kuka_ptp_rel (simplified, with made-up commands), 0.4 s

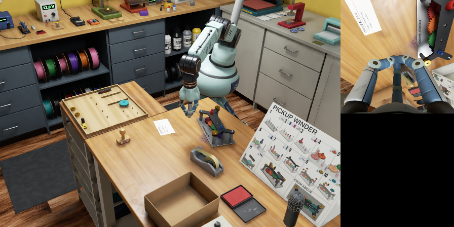R joints 86 57 47 11 76 -90, 41 -674 945, 1 1 -100, 100 3 2, 0, tips 0 -7 146, 6 3 147, -6 3 147. Torso joints 233. Base. Camera 585 -1853 1824, -40 73 -56, 88 48 1

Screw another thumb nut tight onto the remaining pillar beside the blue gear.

PTP_REL {A1 -0.04, A2 0.25, A3 -0.42, A4 -0.03, A5 0.20, A6 0.08}
SET_base({forward -59.6, left 61.4, turn_left 0.08})
